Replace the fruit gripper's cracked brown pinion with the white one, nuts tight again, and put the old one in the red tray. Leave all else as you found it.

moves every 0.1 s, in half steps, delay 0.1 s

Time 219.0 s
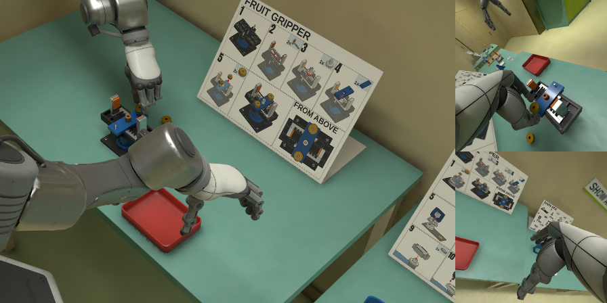C545 R510718432499600500589501545104t509490633i525612635m507613635r489613631e442624357 L465757544501600501463499593016t515472634i517427635m507453579r490457571e406656617

L498494499499556502500
L495494496499564502500
L494496498499572502500
L495498496499586502500e543540453
L497500497501602503500
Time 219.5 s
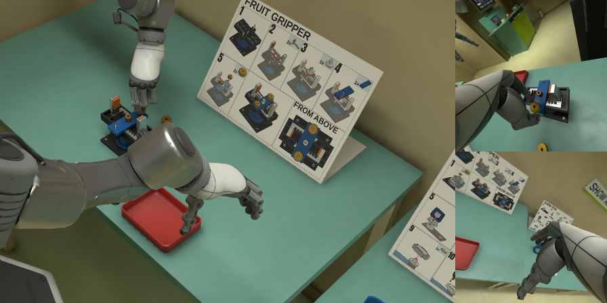C545 R510718433499600500589501545104t509490633i525612635m507613635r489613631e442624357 L465756544502600500524500597016t515472634i517426635m507453580r490457571e412664611

L499498496501610503500e569526417
L497500497501612503500
L496498499502612501500e564506411
L496496501502612501500
L497494501502614501500e545494424
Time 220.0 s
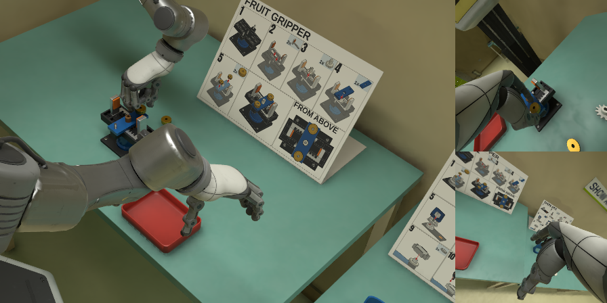C545 R510718432499600500589501545104t509490633i525612635m507613635r489613631e442624357 L466756544501600498595500530016t515472634i517426635m507453580r490457571e426668592

L498496499504614501500
L496502499504612499500e530486445
L496506499503610499500
L497508501502602501500
L497508501502586501500e511490478
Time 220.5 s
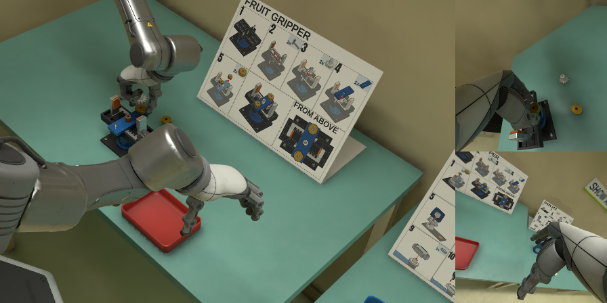C545 R510718432499600500589501545104t509490633i525612635m507613635r489613631e442624357 L467757544499600498577500436016t515472634i517426635m507453580r490457571e433665581

L496506499503550499500
L496502499503518499500
L497500501501504498500
hold
L497498501
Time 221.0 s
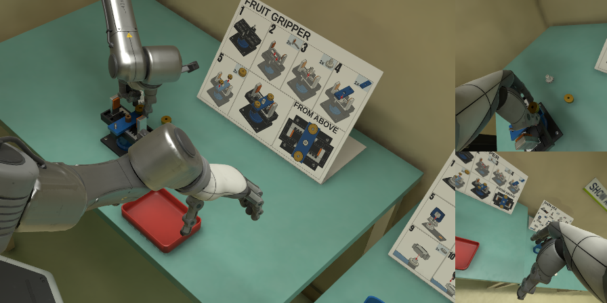C545 R510718432499600500589501545104t509490633i525612635m507613635r489613631e442624357 L467759544499600499560500420016t515472634i517426635m507453580r490457571e434663580

Lt500499500
L498498499500498500500t501496500i500504500
hold
L498498499500498500500t501496500i500504500
L497498501500498500500t500501500i500504500
L496498501500498500500t499500500i500501500
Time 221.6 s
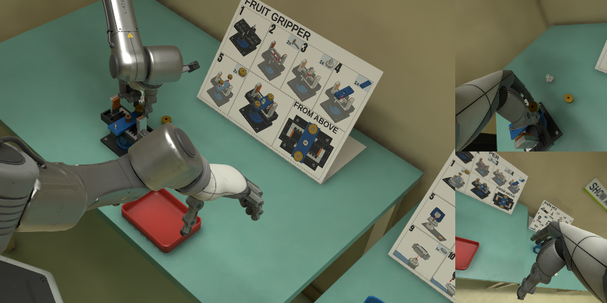C545 R510718432499600500589501545104t509490633i525612635m507613635r489613631e442624357 L467758544499600499561500421012t515469634i517430636m507453580r490457571e434664579

L496500501500492500500t500494498i500506498m500500499r500500499
L498500499500462500500t501487497i501511496m500500496r500500497
L498498499500428500500t501484496i502514496
L498498499500404500500t501486496i502514496m500500497r500500497e490522511
L497498501500394500500t501487497m500500497r500500497
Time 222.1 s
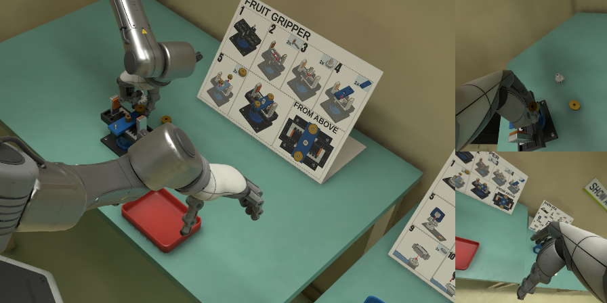C545 R510718432499600500589501545104t509490633i525612635m507613635r489613631e442624357 L466759544500600499590500457010t516468634i517431635m507453576r490457568e432667581

L497498501498390499500t500487496m500500497r500500497e480514536
L497498501498388499500t501487496i503515495m500500497r500500497
L497498501498388499500t500486496m500500497r500499497
L497498501498388499500t500487496m500500497r500499497e454506571
L497498503498388499500t500486496m500500497
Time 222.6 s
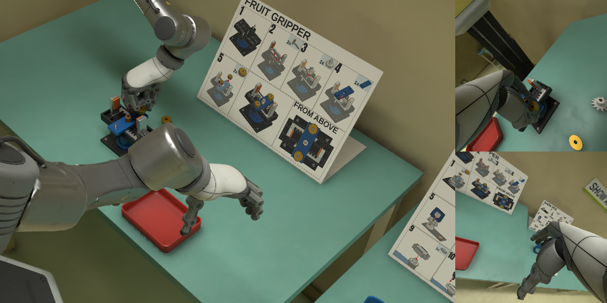C545 R510718433499600500589501545104t509490633i525612635m507613635r489613631e442624357 L465759544501600500583499555010t516468634i518432635m507452572r490456563e424670595

L497498503498388499500t500486496i501514496m500500497r499499498e438494581
L497498503498394499500t500486497m500499497
L497498503499402497500t501486496r499499499e446478562
L497498501497418497500t500487496r500498499
L497498501497432497500t500487496
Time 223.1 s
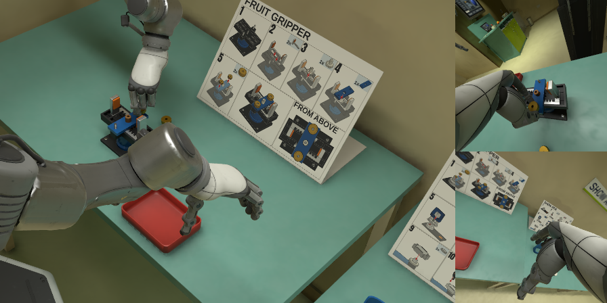C545 R510718433499600500589501545104t509490633i525612635m507613635r489613631e442624357 L465758543500600501506499600010t516467634i516431635m507451568r489454561e410665613

L496498501499442497500t500487496e482460522
L497498501501446498500t500487496
L497498501499450497500t500487496e493468510
L494498500499452497500t500487496e464524526
L494498500499450497500t500487496
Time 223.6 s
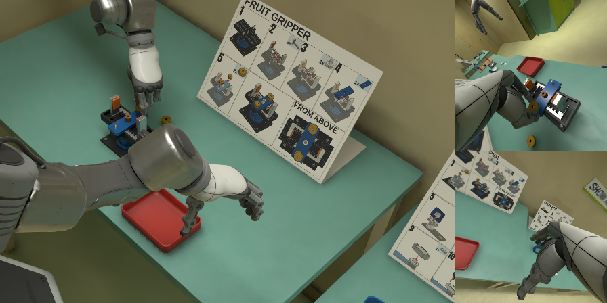C545 R510719432499600500589501545104t509490633i525612635m507613635r489613631e442624357 L465758543500600501457499590010t516468634i516431635m507451568r489453560e405659618

L494500500499446497500t500487496
L496500501499444497500t500487496
L496498501501442496500t500487496
L496498499501436496500t500487496
L498500499501428498500t500487496
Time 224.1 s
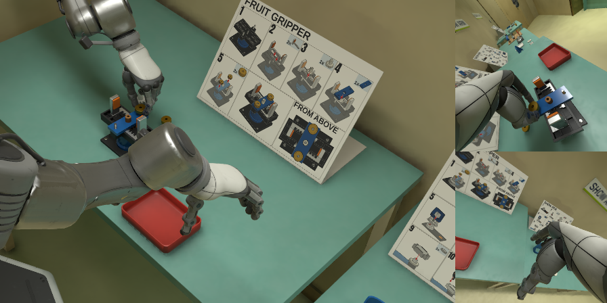C545 R510718432499600500589501545104t509490633i525612635m507613635r489613631e442624357 L465758542499600501417499556010t516468633i516431635m507451568r489453560e388686622

L498500499501416498500t500487496
L498500499501408496500t500487496e488600446
L496498499503406497500t500487496
L496498499503414499500t500487496
L497498497503448499500t500486496
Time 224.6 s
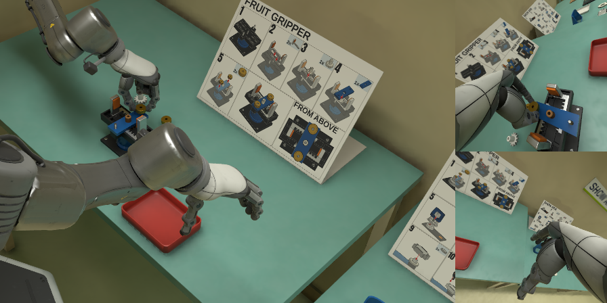C545 R510718432499600500589501545104t509490633i525612635m507613635r489613631e442624357 L466758542500600499402499479010t516468633i516432635m507451568r489453560e385710608

L496498499504482499500t499486496
Lt499486496
L496498499502500501500t499486496
Lt499486496
Lt499486496
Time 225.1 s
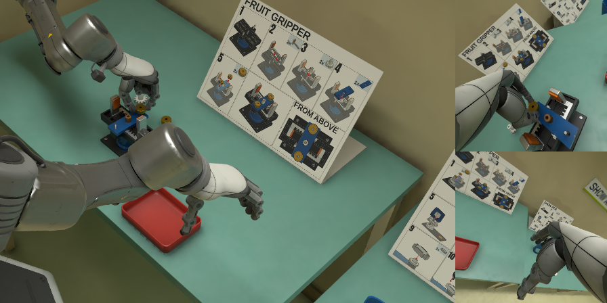C545 R510718433499600500589501545104t509490633i525612635m507613635r489613631e442624357 L466758542500600501405500470010t516468633i516432635m507451568r489453560e386712605

L497494501t499486496
L497490501t499486496
L497486501t499486496
L497486501t499486496
L497486501t499486496e507488504
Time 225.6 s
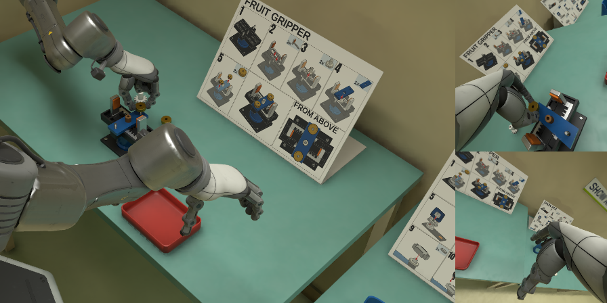C545 R510718432499600500589501545104t509490633i525612635m507613635r489613631e442624357 L466756542500600501404500470010t516468633i516432635m507451568r489453560e386712606

L497486501t499486496
Lt499486496
Lt499487496
Lt499487496
Lt499486496
L499496502t499486496
L513490500t499487496
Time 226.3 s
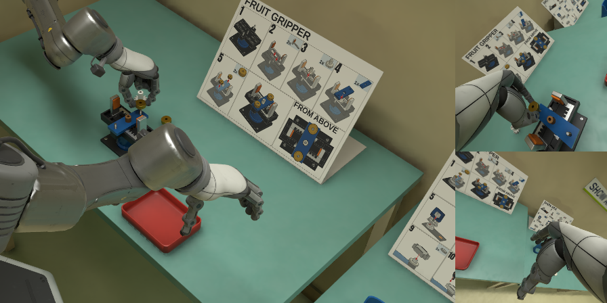C545 R510718432499600500589501545104t509490633i525612635m507613635r489613631e442624357 L466754542499600501404500470010t516468633i516432635m507451568r489453560e387710606

L532488498t499487496
L558504498t499487496
L575530497t499487496
L580552494t499487496e542504461
L576568493t498487496e538510455
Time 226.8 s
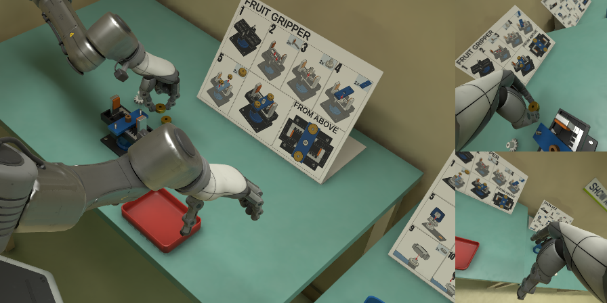C545 R510718432499600500589501545104t509490633i525612635m507613635r489613631e442624357 L482759541498600501404499470010t516468633i516432635m507451568r489453560e396709600

L556576495t498487496e524520457
L534578498t498487496e510526463
L513564500t498487496
L500544500t498487496
L496528501t498487496
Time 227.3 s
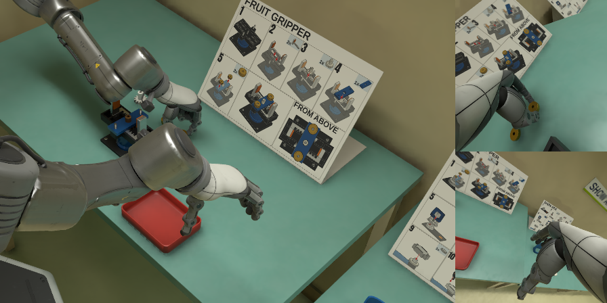C545 R510718433499600500589501545104t509490633i525612635m507613635r489613631e442624357 L491777540499600501404499470010t516468633i516432635m507451568r489453560e399715592

L496516499t498487496
L497508501t498487496
Lt498487497i503515495
L497498501t498487496
Lt498486496i502514495
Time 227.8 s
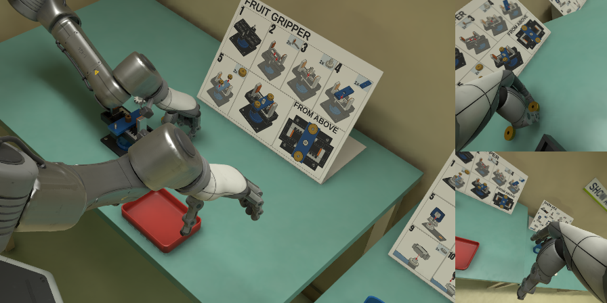C545 R510718432499600500589501545104t509490633i525612635m507613635r489613631e442624357 L491780540499600501404500470011t515469634i517433635m507451568r489453560e399716591

Lt498489497i501510497
L497498501t499496499i500503499
Lt500501500i500499500
L499498504
Lt500501500i500499500
Lt500501500
